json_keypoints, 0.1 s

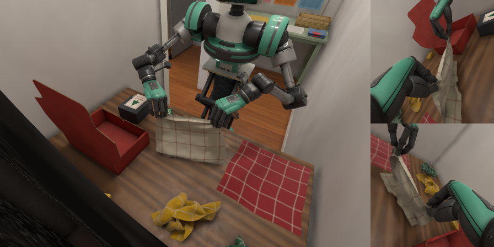R 599 -54 188, 16 24 -96, 48 83 29, 0, tips 14 40 124, 22 52 126, 4 52 126, -13 47 122, -28 49 109. L 524 145 189, 23 -18 -96, -72 63 -29, 0, tips 14 -39 125, 22 -51 126, 4 -51 127, -12 -47 122, -28 -49 109. Base. Camera 1049 300 694, -62 -34 -70, -51 86 4
{"right": {"points": [580.2, -83.1, 302.6, 594.6, -62.1, 184.9, 604.2, -45.6, 190.7], "thumb": [13.9, 40.5, 124.4], "index": [21.9, 52.2, 126.2], "middle": [4.2, 51.7, 125.6], "ring": [-12.6, 47.2, 121.7], "little": [-28.0, 49.5, 108.7]}, "left": {"points": [496.8, 166.8, 303.5, 517.2, 151.5, 185.8, 531.7, 139.0, 191.6], "thumb": [14.1, -38.9, 125.3], "index": [21.9, -51.0, 125.8], "middle": [3.7, -50.5, 126.5], "ring": [-12.3, -46.8, 122.1], "little": [-27.8, -49.2, 109.4]}, "base": [0.0, 0.0, 0.000]}

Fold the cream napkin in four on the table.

{"right": {"points": [559.3, -91.4, 320.4, 575.7, -66.4, 203.7, 585.1, -50.0, 210.3], "thumb": [16.0, 51.3, 120.8], "index": [20.5, 43.5, 123.3], "middle": [3.9, 48.5, 124.0], "ring": [-12.5, 47.7, 121.7], "little": [-27.9, 49.4, 108.8]}, "left": {"points": [483.2, 170.6, 321.1, 506.1, 151.0, 204.5, 519.9, 138.0, 211.1], "thumb": [15.9, -52.5, 121.0], "index": [20.4, -41.7, 123.1], "middle": [4.2, -46.2, 124.4], "ring": [-12.3, -46.6, 122.0]}, "base": [0.0, 0.1, 0.000]}
